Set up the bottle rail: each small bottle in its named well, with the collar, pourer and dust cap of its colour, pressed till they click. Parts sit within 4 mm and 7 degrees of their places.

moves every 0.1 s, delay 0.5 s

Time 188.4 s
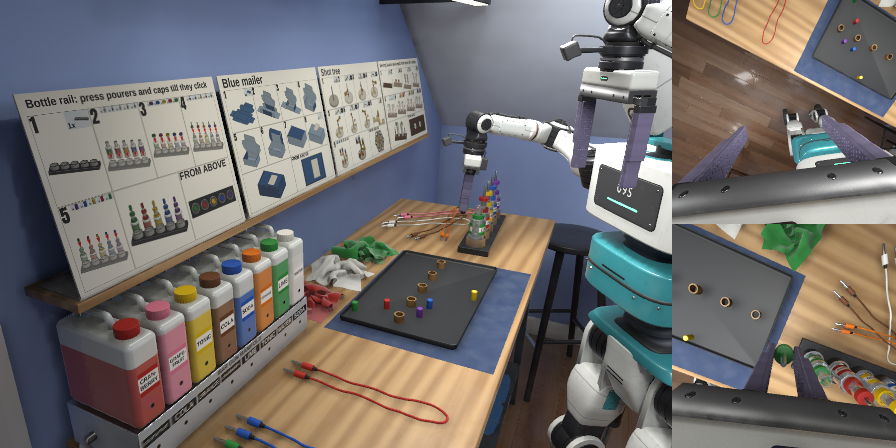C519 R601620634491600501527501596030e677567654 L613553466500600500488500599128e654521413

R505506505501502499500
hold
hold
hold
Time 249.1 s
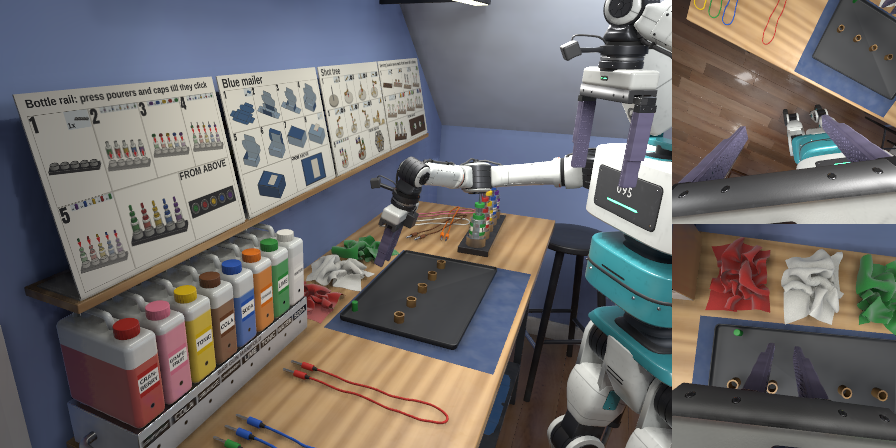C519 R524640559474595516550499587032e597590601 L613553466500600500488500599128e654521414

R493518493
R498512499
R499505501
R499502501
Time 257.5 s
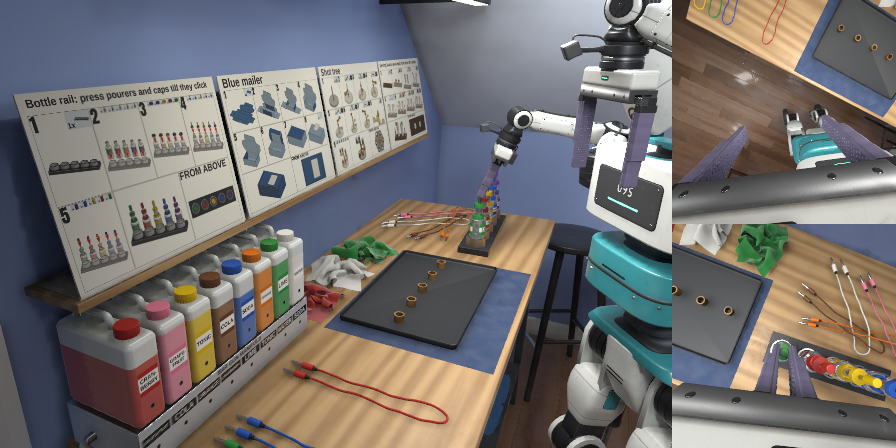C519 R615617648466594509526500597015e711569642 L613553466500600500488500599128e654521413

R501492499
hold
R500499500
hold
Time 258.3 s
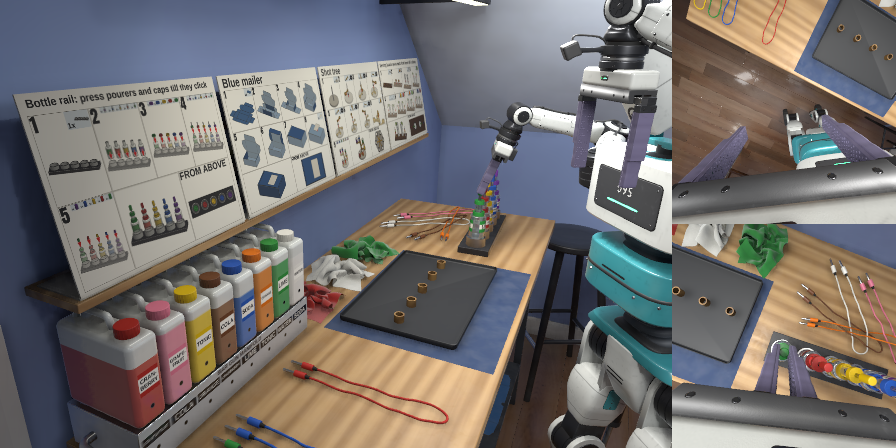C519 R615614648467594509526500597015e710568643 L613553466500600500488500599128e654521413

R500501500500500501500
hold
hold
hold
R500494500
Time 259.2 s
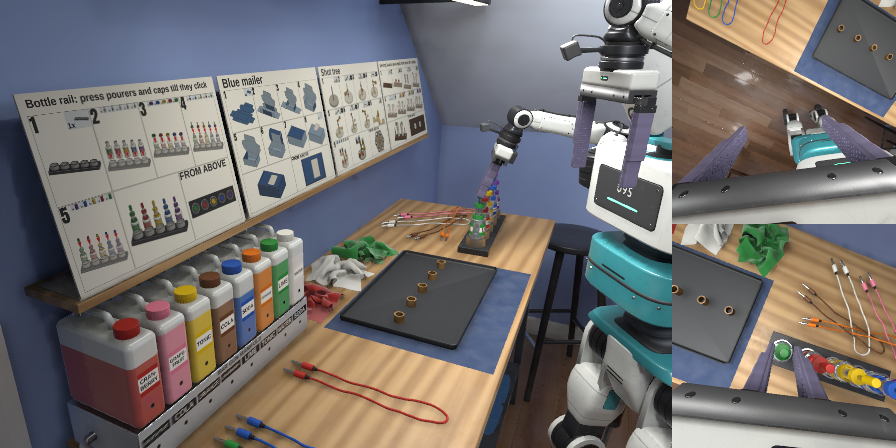C519 R615616648466594509525500597032e711568642 L613553466500600500488500599128e654521413

R500464500500500499540
R500472499500500499525
R500483499500500500508
R500492500
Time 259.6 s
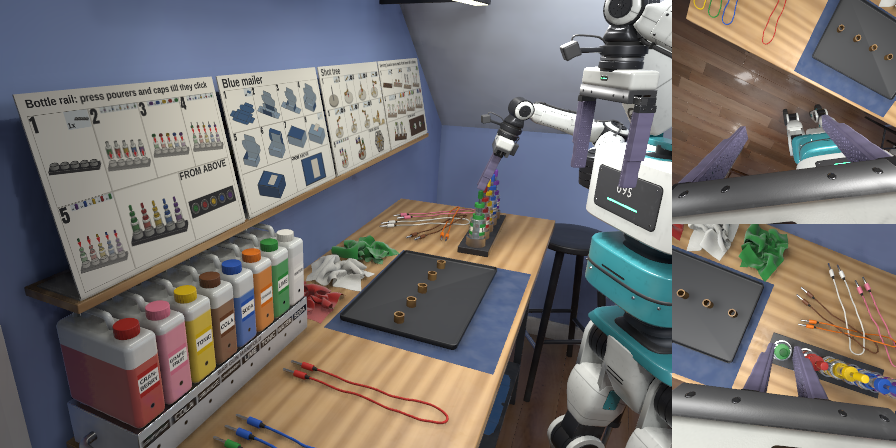C519 R615606648466594509525500597042e708568644 L613553466500600500488500599128e654521413

R499497501
hold
hold
hold
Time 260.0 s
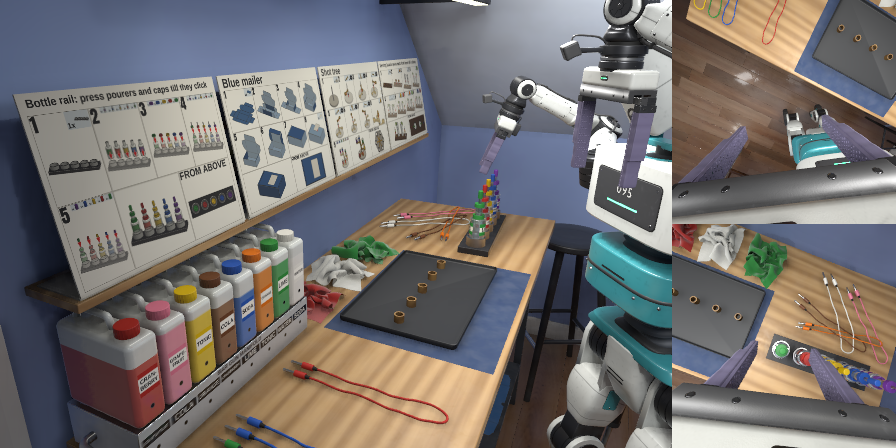C519 R615593648467594509525500597090e704565646 L613553466500600500488500599128e654521414

hold
hold
hold
hold
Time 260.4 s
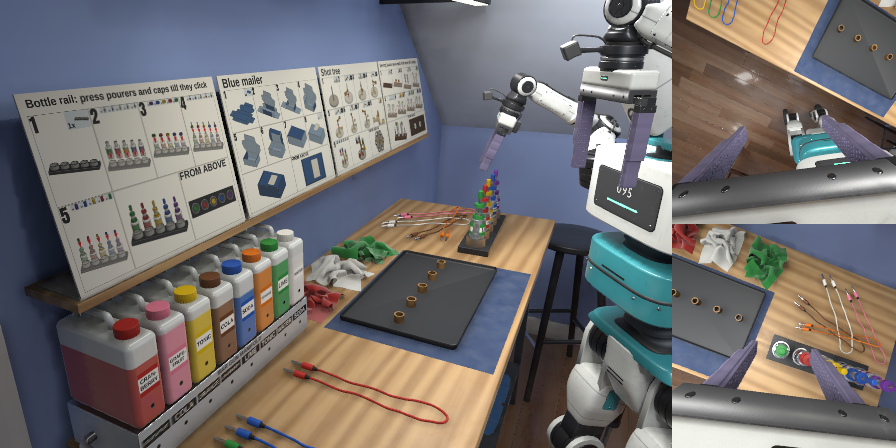C519 R615593648467594509525500597090e703565646 L613553466500600500488500599128e654521414

hold
hold
hold
hold
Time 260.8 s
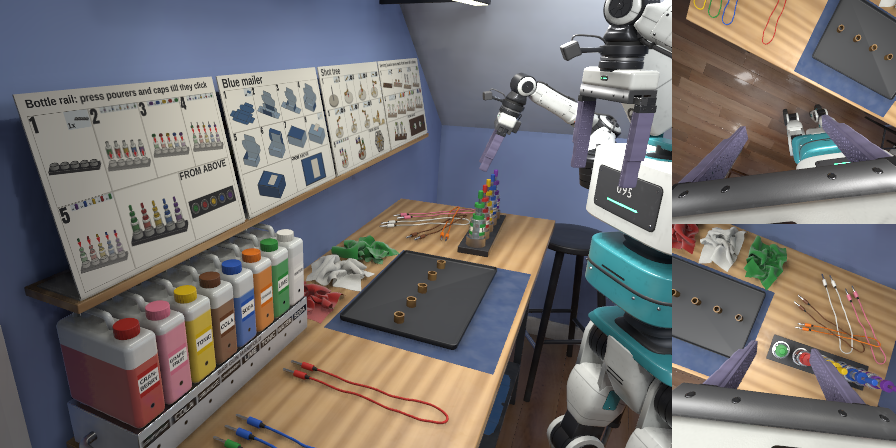C519 R615593648467594509525500597090e703565646 L613553466500600500488500599128e654521414

hold
hold
hold
hold
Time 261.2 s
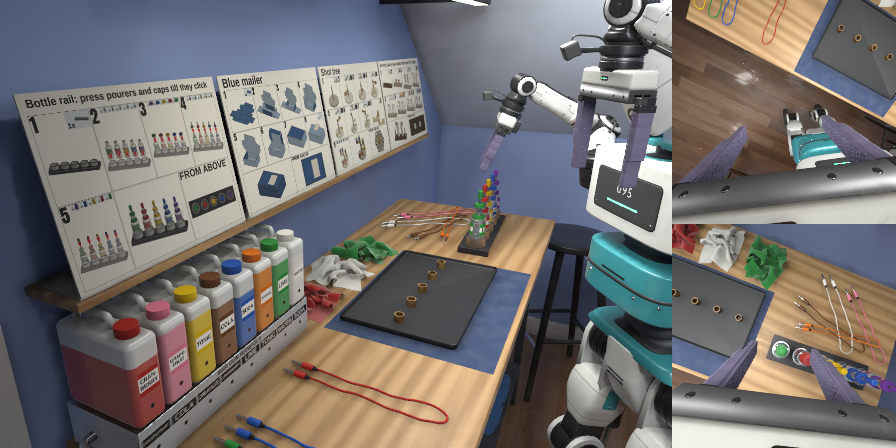C519 R615593648467594509525500597090e703565646 L613553466500600500488500599128e654521414

done
